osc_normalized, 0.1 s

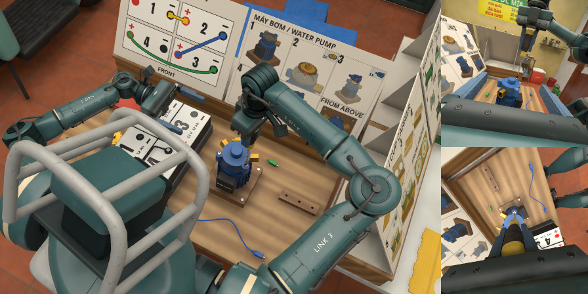R 437 -62 313, 1 0 -100, -97 23 -1, 29. L 466 128 244, 0 -100 0, -100 0 0, 110. Base. Camera -98 -231 1163, 48 22 -85, 47 -88 3

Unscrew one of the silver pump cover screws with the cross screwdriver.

[0.005, 0.012, -0.006, -0.007, 0.011, 0.160, 1.00, 0.000, 0.000, 0.000, 0.000, 0.000, 0.000, -1.00, 0.000, 0.000, 0.000]
